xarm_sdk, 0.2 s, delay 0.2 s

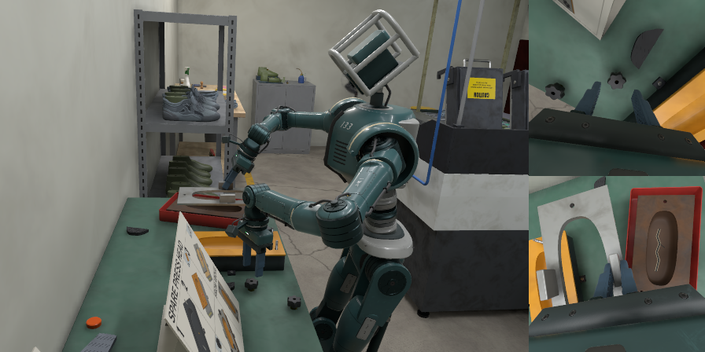R 477 -130 174, 50 7 -86, 12 -99 -1, 14. L 372 246 72, 1 -1 -100, 53 -85 1, 54. Base. Camera 379 1345 697, -2 -95 -31, -100 0 6
right.set_servo_cartesian([477.1, -129.5, 174.1, -179.5, -30.4, 6.6])
right.set_gripper_position(107)
left.set_servo_cartesian([371.7, 246.2, 72.2, 179.4, -0.1, 32.0])
left.set_gripper_position(419)
base.move(0.0, 0.0, 0.0)

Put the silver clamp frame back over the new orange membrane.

right.set_servo_cartesian([458.8, -27.5, 159.4, -178.4, -30.5, 6.6])
right.set_gripper_position(0)
left.set_servo_cartesian([371.6, 246.6, 71.9, 179.7, 0.1, 82.2])
